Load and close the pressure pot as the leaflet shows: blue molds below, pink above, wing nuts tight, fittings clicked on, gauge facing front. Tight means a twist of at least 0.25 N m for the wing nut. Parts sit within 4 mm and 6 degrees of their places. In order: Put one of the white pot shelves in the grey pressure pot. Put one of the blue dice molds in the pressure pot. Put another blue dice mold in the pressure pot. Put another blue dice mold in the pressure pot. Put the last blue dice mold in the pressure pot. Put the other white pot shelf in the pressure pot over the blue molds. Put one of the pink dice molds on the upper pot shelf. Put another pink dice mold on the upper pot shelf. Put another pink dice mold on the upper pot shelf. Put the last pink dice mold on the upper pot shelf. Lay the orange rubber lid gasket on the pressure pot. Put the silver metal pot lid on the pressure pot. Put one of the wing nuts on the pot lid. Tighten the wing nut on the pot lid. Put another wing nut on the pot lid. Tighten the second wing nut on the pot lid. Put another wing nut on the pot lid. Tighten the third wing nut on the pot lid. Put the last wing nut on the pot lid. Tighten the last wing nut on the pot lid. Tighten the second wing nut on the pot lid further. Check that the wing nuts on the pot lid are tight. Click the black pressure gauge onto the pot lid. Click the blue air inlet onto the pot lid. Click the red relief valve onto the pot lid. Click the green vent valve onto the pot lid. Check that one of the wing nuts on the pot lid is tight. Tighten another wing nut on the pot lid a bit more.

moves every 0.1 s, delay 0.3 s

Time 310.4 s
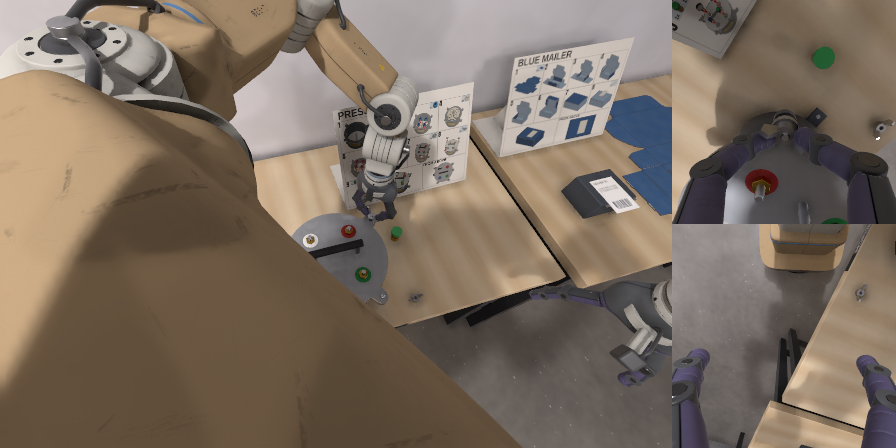C560 R596616270500600500443500582126t500426646i500574647e604534220 L526653346500600499581500441015t500517645i500486645e488546361 E555560

Lt500492498i500512496
Lt500492497i500513495
L499499499500501500500t500491496i500514494
L499499499500505500500t500490496i500515493
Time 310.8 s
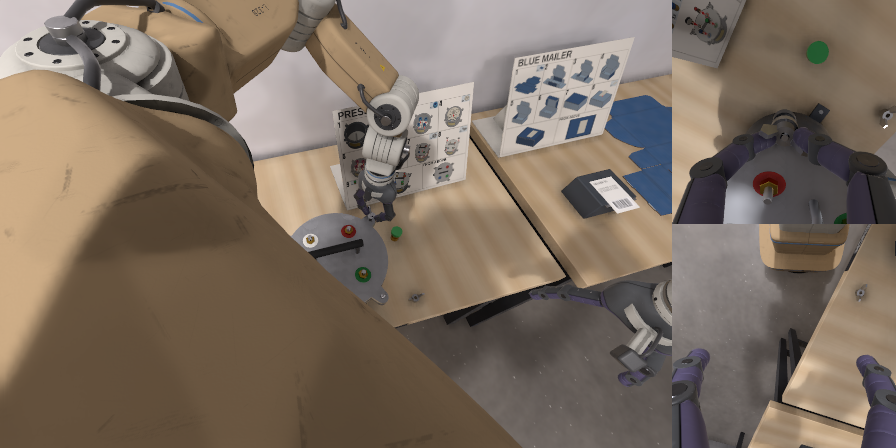C560 R596616270500600500443500582126t500426646i500574647e605534220 L526653346500600499576499435014t500516645i500486645e489546361 E555560

L500499498500510500500e502503499
L500499498501516500500e501505499
L499499498501520500500
L500499498500519500500
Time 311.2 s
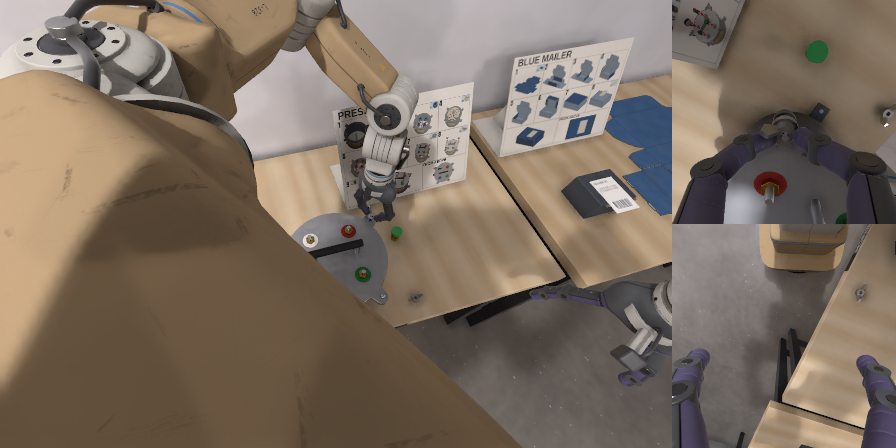C560 R596616270500600500443500582126t500426646i500574647e604534220 L526653346500600499573499432013t500516645i500486645e488546361 E555560

L500499498500514500500
L499499498500507500500
L499499498500503500500
hold
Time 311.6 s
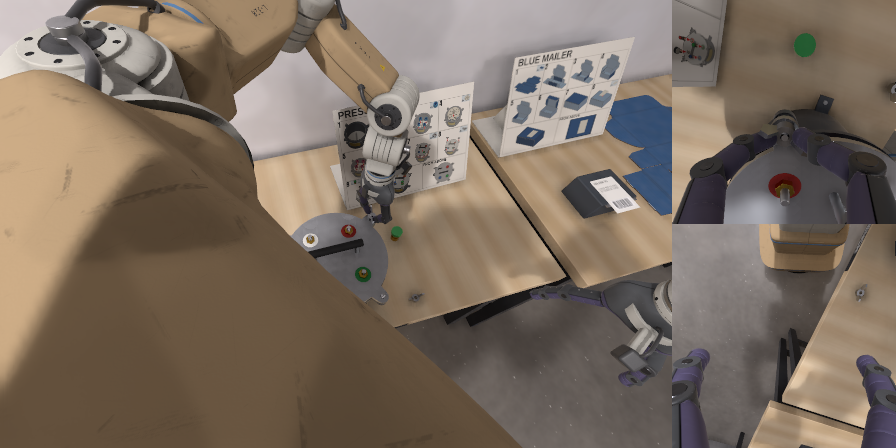C560 R596616270500600500443500582126t500426646i500574647e605534220 L526653346500600499553500415013t500515645i500486645e489546361 E555560

hold
L500499498500506500500
L500500498500513500500
L499499499501520500500
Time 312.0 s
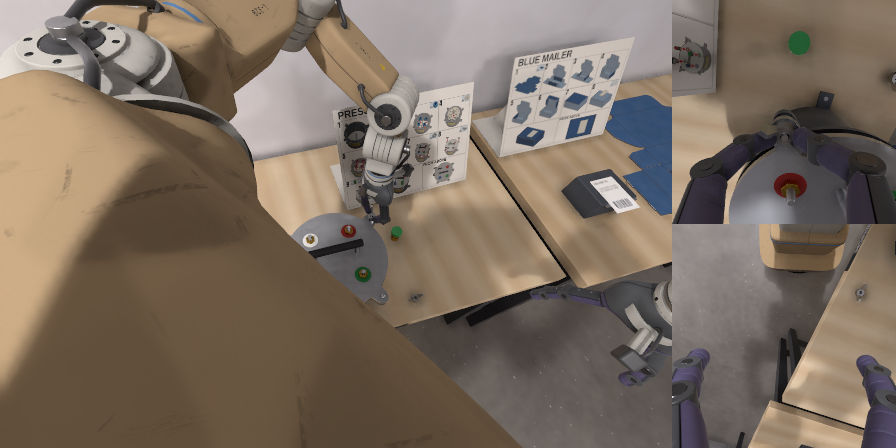C560 R596616270500600500443500582126t500426646i500574647e604534220 L526653346500600499550499413013t500515645i500486645e489546361 E555560

L499499498501526500500
L499500498500528500500
L499499498500528500500
L499499499500524500500
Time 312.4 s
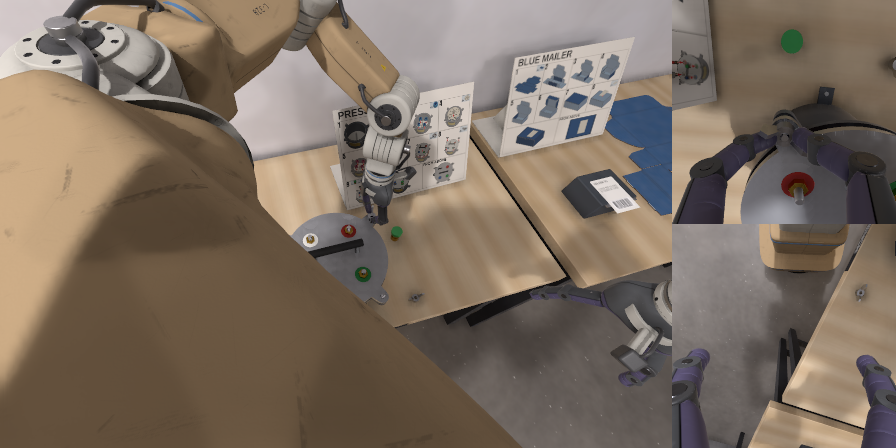C560 R596616270500600500443500582126t500426646i500574647e605534220 L526653346500600500530500405013t500515645i500486645e490545360 E555560

L498499499500517500500
L498499498500509500500
hold
hold
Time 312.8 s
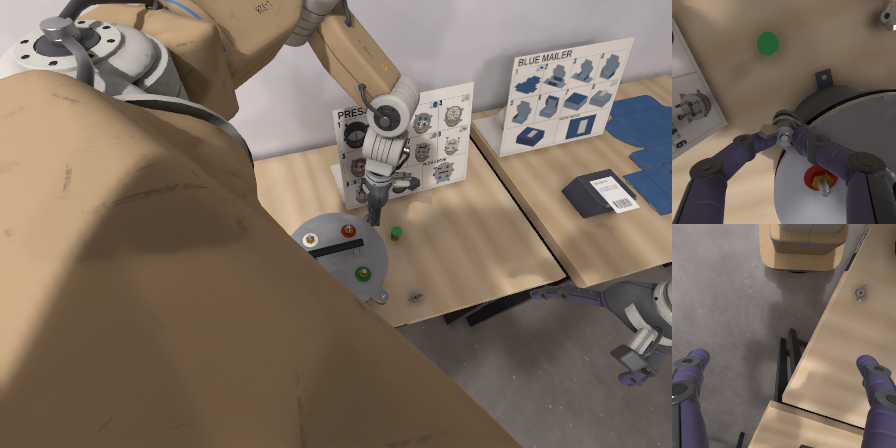C560 R595616270500600500443500582126t500426646i500574647e604534220 L526653346500600500497500400013t500515644i500486645e490544360 E555560

Lt500493498i500512496
Lt500498499i500504499
L499499499t500501500i500499500
Lt500503500i500497500
Lt500505500i500495500
Lt500512501i500488501
Lt500513501i500486501
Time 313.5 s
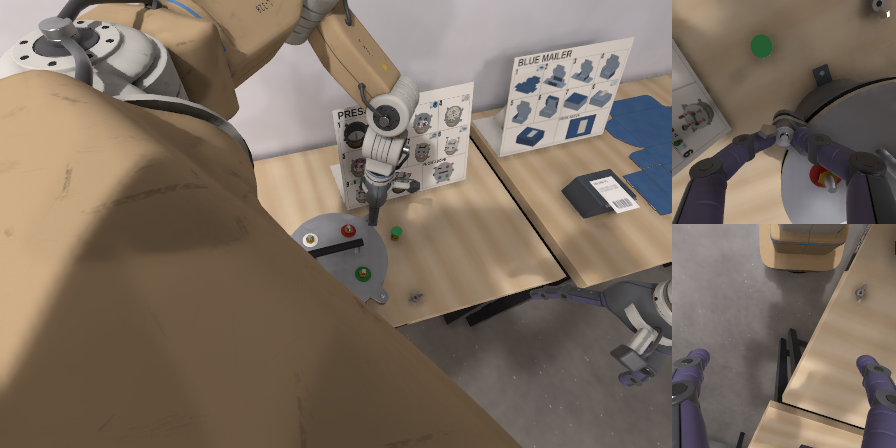C560 R595616270500600500443500582126t500426646i500574647e604534220 L526653346500600500489500401015t500517645i500485645e490544360 E555560

Lt500511501
Lt500503501i500496501
Lt500498500
Lt500497500
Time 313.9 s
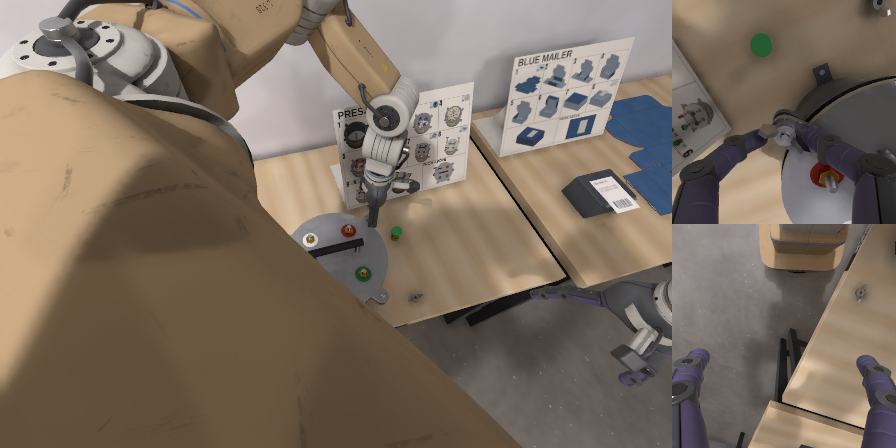C560 R596616270500600500443500582126t500426646i500574647e605534220 L526654346500600500489500401039t500529646i500473646e491544360 E555560

Li500501500
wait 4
L500493498t500498500i500503500
L501487498500499500500t500494499i500509498
L503481496500492500500t500498499i500504499
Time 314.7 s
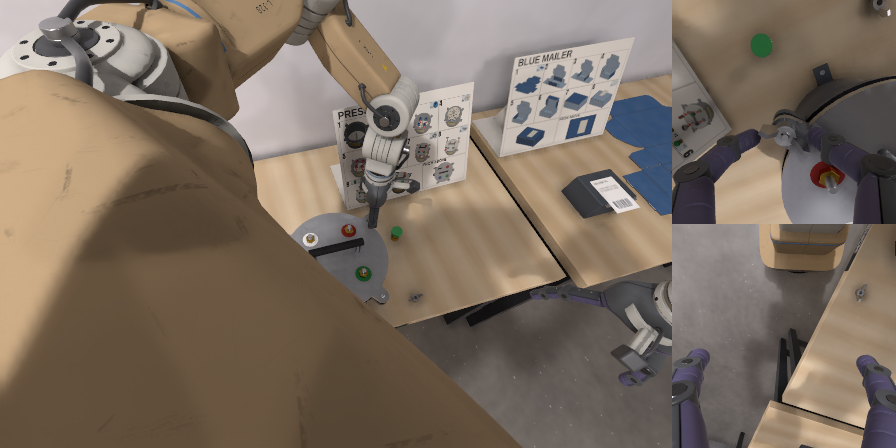C560 R596616270500600500443500582126t500426646i500574647e605534220 L526654346500600500489500401041t500529646i500471647e491544360 E555560

L506479494500483500500t500493498i500510497
L510482490500472501500t500502501i500497501
L514487486500462501500
L515491484500456500500
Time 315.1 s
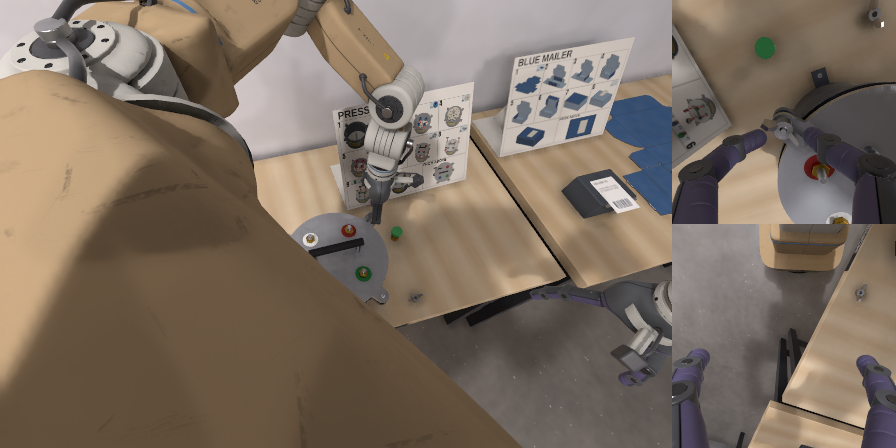C560 R596616270500600500443500582126t500426646i500574647e605534220 L527647345500600499502499400030t500524645i500478645e490540361 E555560

L517494483500453500500
L516497482500451500500e519507491
L516500481500451500500
L516500480500452500500
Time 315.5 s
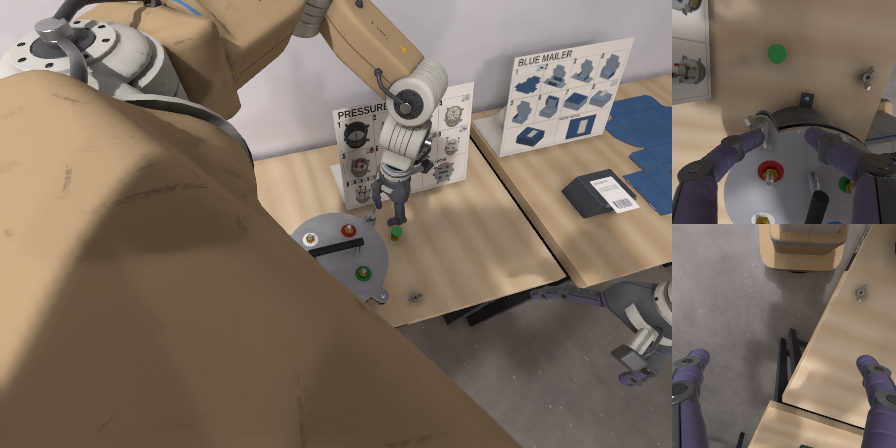C560 R596616270500600500443500582126t500426646i500574647e604534220 L534643339500600499560499420035t500526646i500475646e495542359 E555560

L515500480500452501500
L516499480501451500500
L516499480501451500500
L516500480500452500500
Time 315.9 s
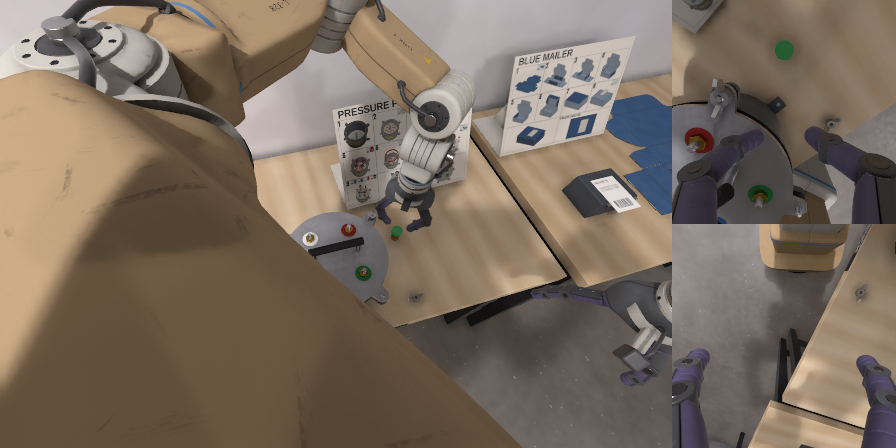C560 R595615270500600500443500582126t500426646i500574647e604534220 L541643331500600499598500481036t500527646i500474646e502545355 E555560

L516500482500452500500
L516501481500451500500
L515503481500451500500e518504483
L513506481500451500500e517504483
